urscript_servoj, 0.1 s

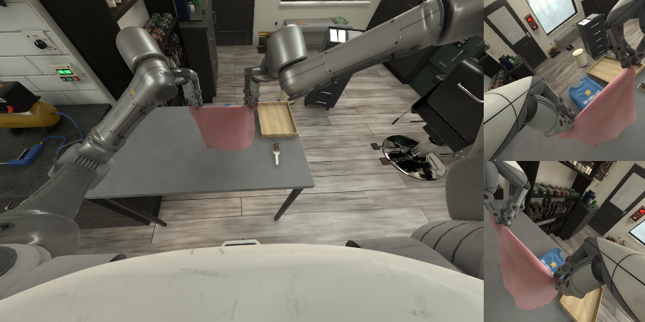R joints 103 57 -107 125 51 -48 94, 614 -59 309, -3 9 -100, 96 29 0, 0, tips 17 40 135, 29 55 136, 7 57 136, -11 52 132. L joints 46 37 -30 125 43 -100 51, 615 131 310, -2 -9 -100, -97 25 0, 0, tips 17 -41 135, 29 -52 135, 7 -54 136, -11 -51 132. Torso joints 817. Base. Camera 125 -4 682, 54 -3 -84, -5 -100 0
servoj([1.7990, 0.9864, -1.8679, 2.1812, 0.8944, -0.8416, 1.6490]) # right
rq_move(255) # right
set_thumb([0.017, 0.040, 0.135]) # right
set_index([0.029, 0.055, 0.136]) # right
set_middle([0.007, 0.057, 0.136]) # right
set_ring([-0.011, 0.052, 0.132]) # right
servoj([0.8028, 0.6476, -0.5247, 2.1869, 0.7576, -1.7463, 0.8889]) # left
rq_move(255) # left
set_thumb([0.017, -0.041, 0.135]) # left
set_index([0.029, -0.052, 0.135]) # left
set_middle([0.007, -0.054, 0.136]) # left
set_ring([-0.011, -0.051, 0.132]) # left
set_torso([0.817])
set_base([0.000, 0.000, 0.0000])

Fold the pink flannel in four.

servoj([1.7621, 0.9621, -1.8714, 2.1314, 0.8693, -0.8252, 1.6375]) # right
set_thumb([0.020, 0.067, 0.124]) # right
set_index([0.022, 0.040, 0.130]) # right
set_middle([0.006, 0.047, 0.131]) # right
set_ring([-0.011, 0.052, 0.131]) # right
servoj([0.7915, 0.6374, -0.5474, 2.1351, 0.7251, -1.6996, 0.8615]) # left
set_thumb([0.020, -0.067, 0.124]) # left
set_index([0.022, -0.039, 0.130]) # left
set_middle([0.006, -0.045, 0.132]) # left
set_ring([-0.011, -0.052, 0.132]) # left
